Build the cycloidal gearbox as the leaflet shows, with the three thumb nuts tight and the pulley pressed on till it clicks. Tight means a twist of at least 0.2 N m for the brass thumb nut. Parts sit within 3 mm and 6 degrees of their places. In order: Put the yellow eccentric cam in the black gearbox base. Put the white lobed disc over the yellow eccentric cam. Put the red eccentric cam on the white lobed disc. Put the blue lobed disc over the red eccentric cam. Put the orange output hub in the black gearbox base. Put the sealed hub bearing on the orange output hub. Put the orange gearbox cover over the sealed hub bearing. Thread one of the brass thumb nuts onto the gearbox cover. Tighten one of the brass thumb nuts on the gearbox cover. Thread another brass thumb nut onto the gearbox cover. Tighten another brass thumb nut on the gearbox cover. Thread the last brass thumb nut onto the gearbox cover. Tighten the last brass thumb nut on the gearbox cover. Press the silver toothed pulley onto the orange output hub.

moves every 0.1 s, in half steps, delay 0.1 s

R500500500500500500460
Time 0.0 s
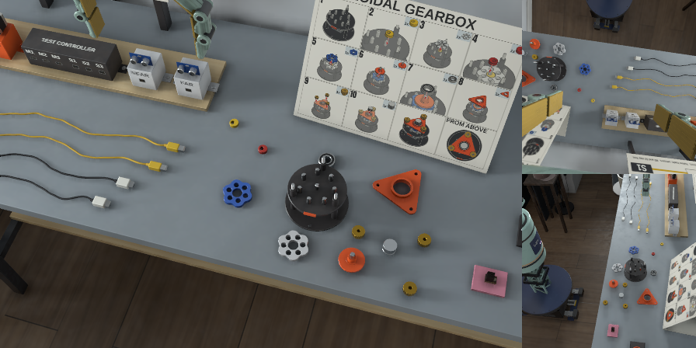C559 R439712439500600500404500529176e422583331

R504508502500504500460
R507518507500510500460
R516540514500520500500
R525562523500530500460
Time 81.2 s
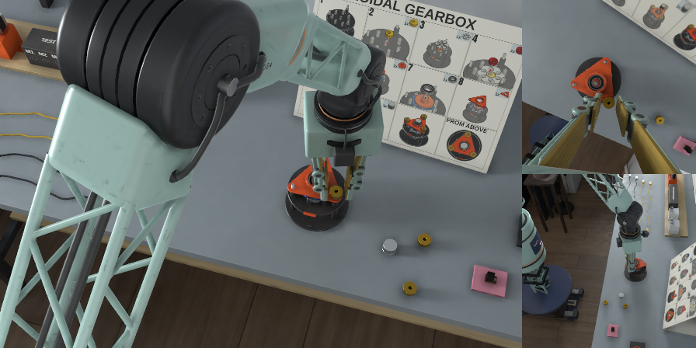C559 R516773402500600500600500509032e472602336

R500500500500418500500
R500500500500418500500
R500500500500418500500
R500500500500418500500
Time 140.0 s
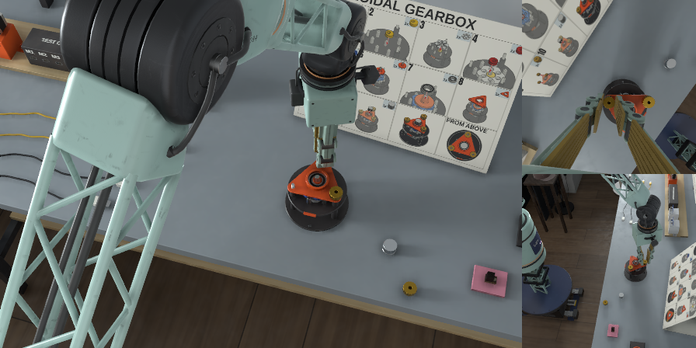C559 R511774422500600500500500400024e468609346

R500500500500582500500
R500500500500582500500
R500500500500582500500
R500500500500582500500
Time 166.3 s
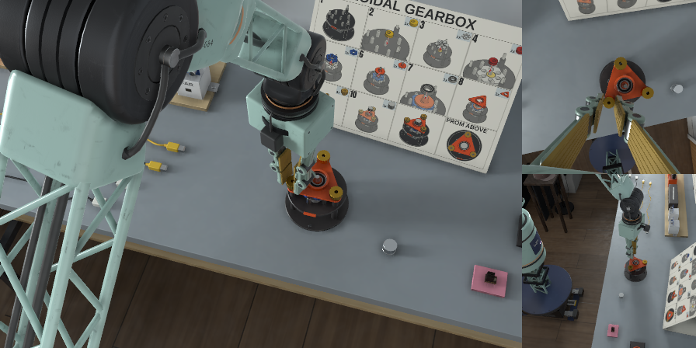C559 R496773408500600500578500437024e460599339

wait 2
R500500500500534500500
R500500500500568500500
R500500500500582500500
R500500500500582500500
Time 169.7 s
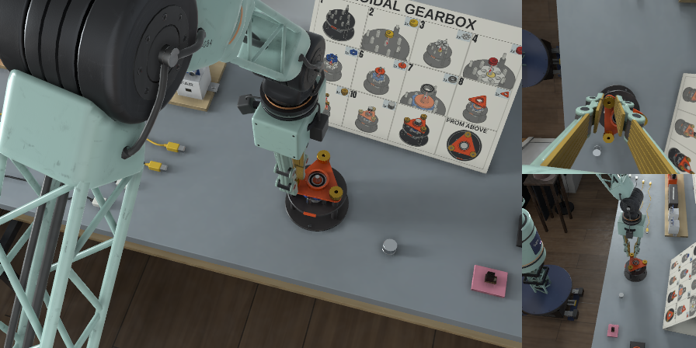C559 R496773408500600500548500588024e460599340

R500500500500582500500
R500500500500582500500
R500500500502584500500
R500500500500584500500
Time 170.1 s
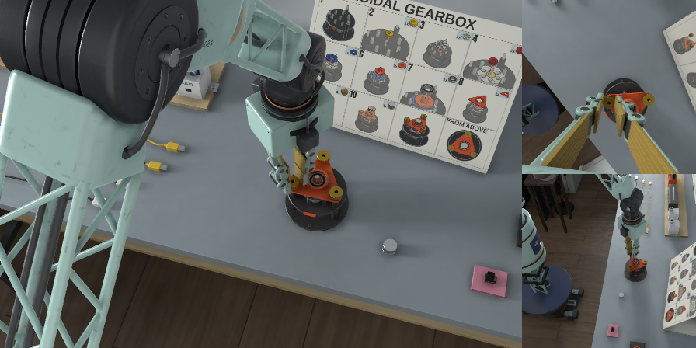C559 R496773408500600500589500545024e460599340

R500500500500582500500
R500500500500572500500
R500500500500556500500
R500500500500534500510
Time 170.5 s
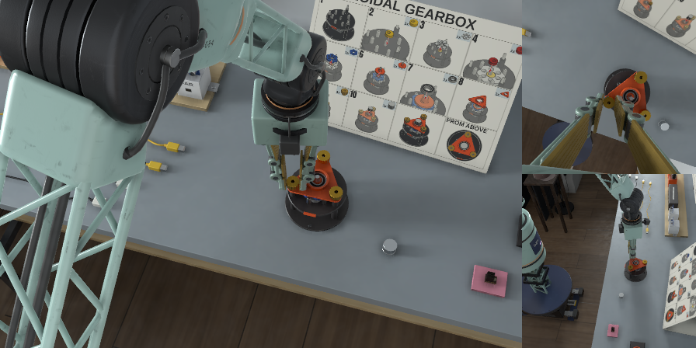C559 R496773408500600500599500488024e460599340

R500500500500514500508
hold
hold
hold
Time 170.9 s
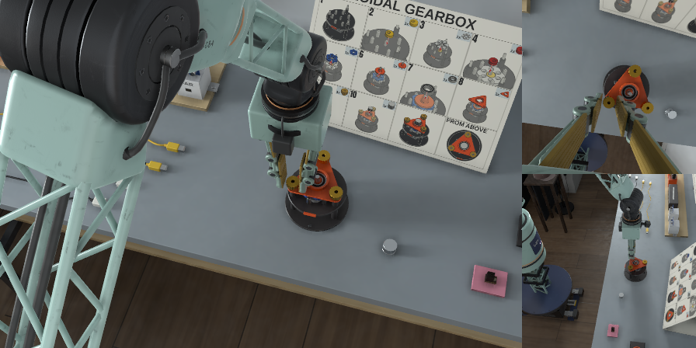C559 R496773408500600500596500472032e460599340

hold
R500500500500482500500
R500500500500450500500
R500500500500424500500
R500500500500416500500
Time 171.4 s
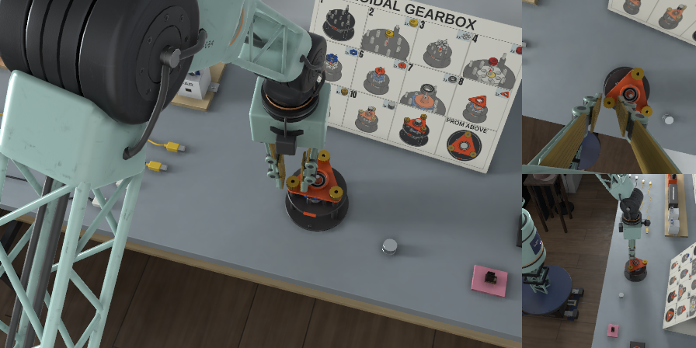C559 R496773408500600500599500488032e460599340

R500500500500418500500
R500500500500418500500
R500500500500418500500
R500500500500418500500
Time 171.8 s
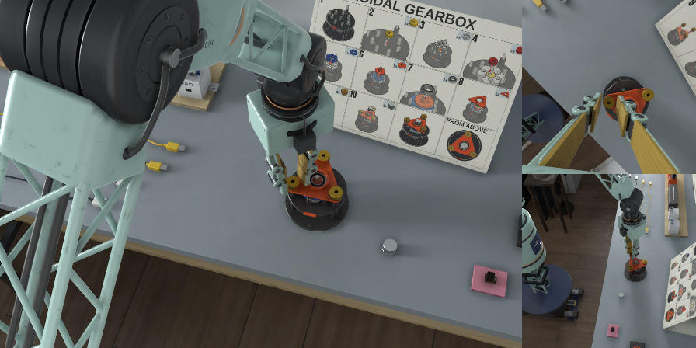C559 R496773408500600500588500548032e460599340

R500500500500418500500
R500500500500416500500
R500500500500418500500
R500500500500418500500
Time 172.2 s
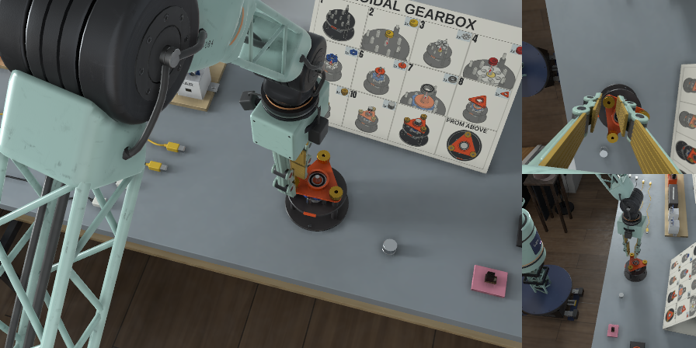C559 R496773408500600500544500590032e460599340

R500500500500418500500
R500500500500418500500
R500500500500418500500
R500500500500418500500
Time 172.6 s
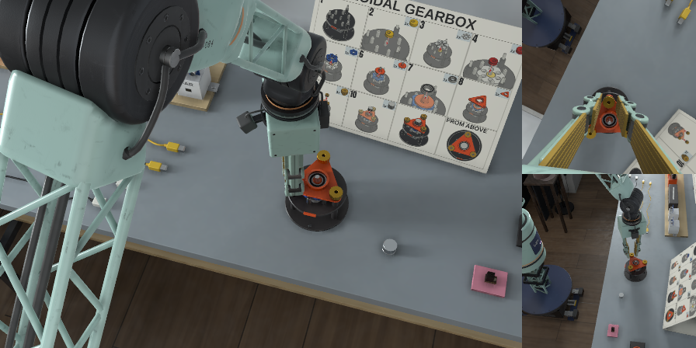C559 R496773408500600500485500599032e460599340

R500500500500416500500
R500500500500416500500
R500500500500418500500
R500500500500418500500
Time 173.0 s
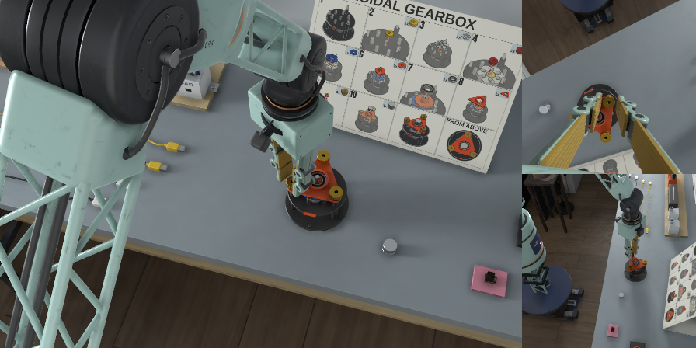C559 R496773408500600500430500572032e460599339

R500500500500418500500
R500500500500418500500
R500500500500418500500
R500500500500418500500
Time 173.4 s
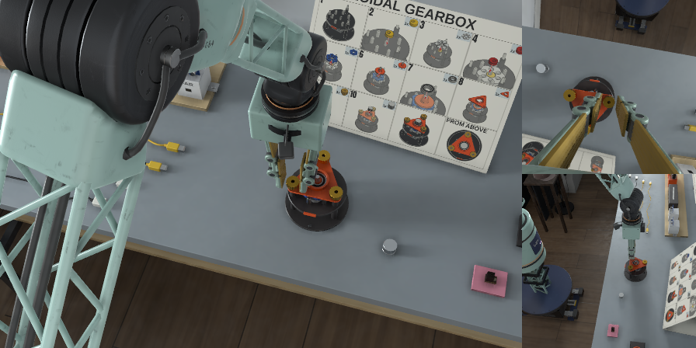C559 R496773408500600500402500519032e460599340

R500500500500418500500
R500500500500418500500
R500500500500418500500
R500500500500418500500
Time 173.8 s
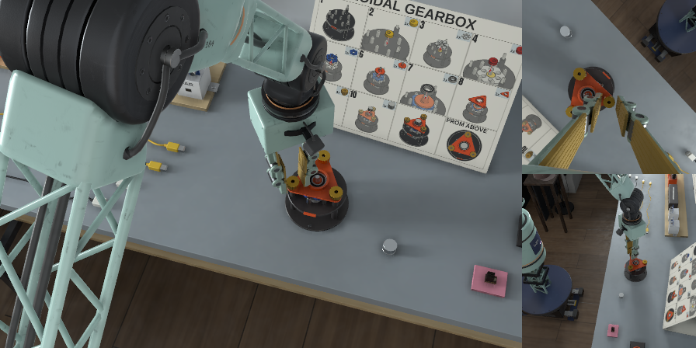C559 R496773408500600500409500460032e460599340

R500500500500418500500
R500500500500418500500
R500500500500418500500
R500500500500418500500
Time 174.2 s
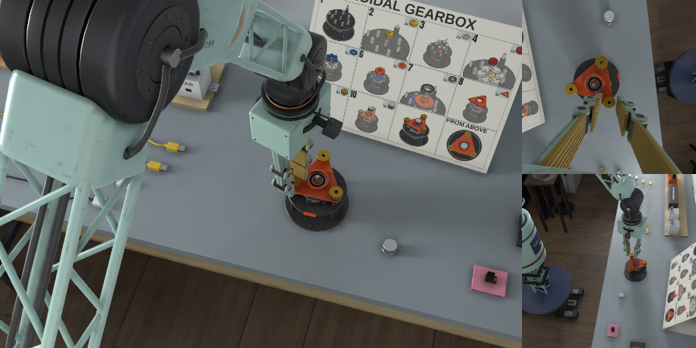C559 R496773408500600500448500414032e460599340

R500500500500418500500
R500500500500416500500
R500500500502418500500
R500500500502418500500
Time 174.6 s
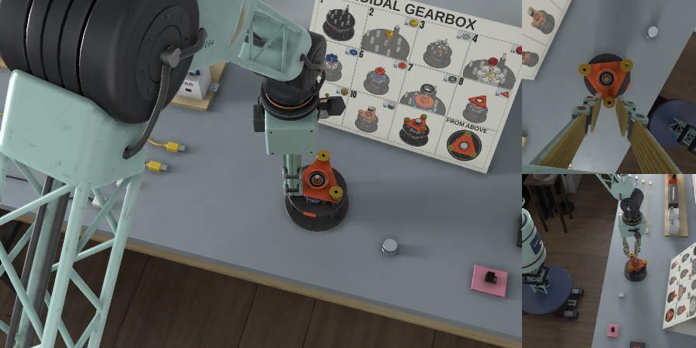C559 R496773408500600500507500400032e460600340

R500500498500418500500
R500500500500420500500
R500500500500436500500
R500500500500456500480
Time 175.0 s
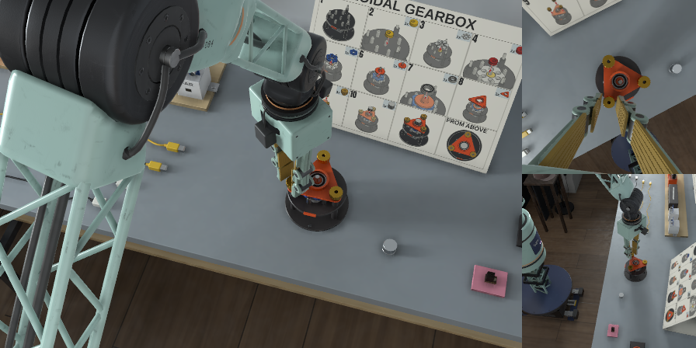C559 R496773408500600500562500422032e460599339

R500500500500476500500
hold
hold
hold
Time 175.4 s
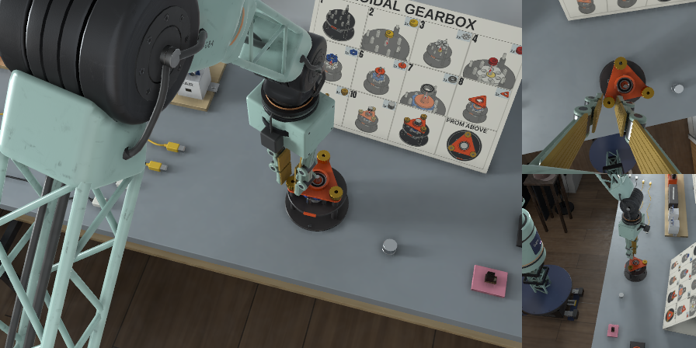C559 R496773408500600500578500437025e460599340

hold
hold
R500500500500534500500
R500500500500568500500
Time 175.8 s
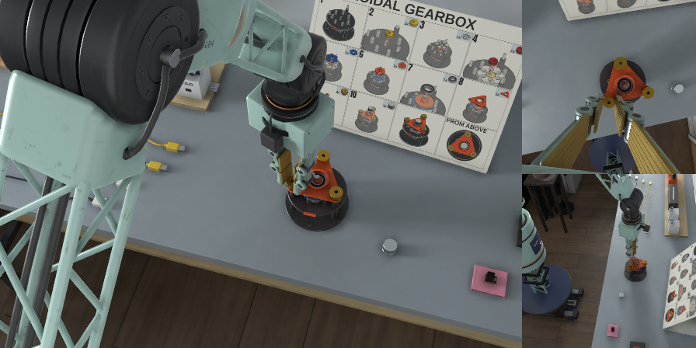C559 R496773408500600500576500435024e460599339

R500500500500582500500
R500500500500582500500
R500500500500582500500
R500500500500582500500
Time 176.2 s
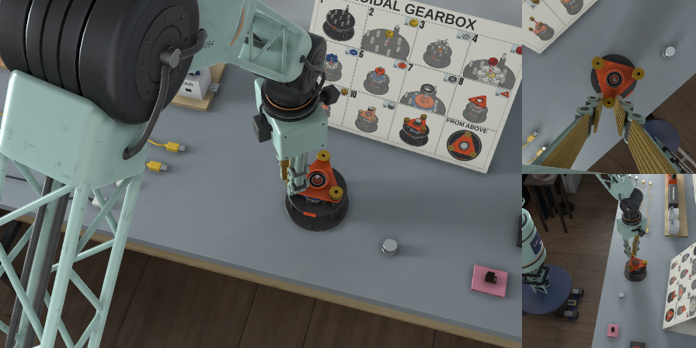C559 R496773408500600500526500404024e460599339

R500500500500582500500
R500500500500584500500
R500500500500584500500
R500500500500582500500
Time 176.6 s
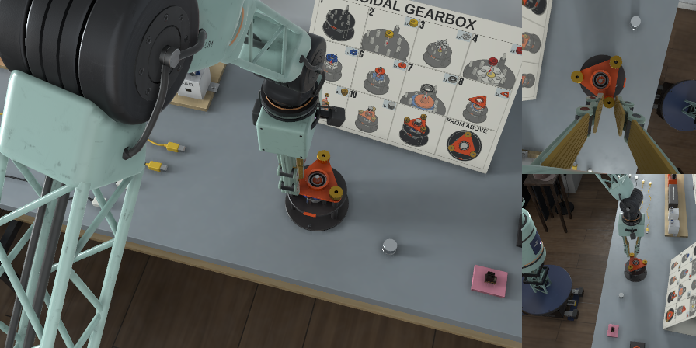C559 R496773408500600500466500406024e460599339

R500500500500582500500
R500500500500582500500
R500500500500582500500
R500500500500582500500
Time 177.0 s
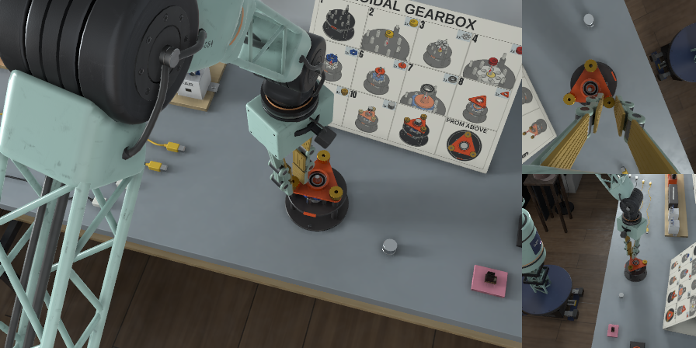C559 R496773408500600500418500442024e460599340

R500500500500582500500
R500500500500582500500
R500500500500584500500
R500500500500584500500
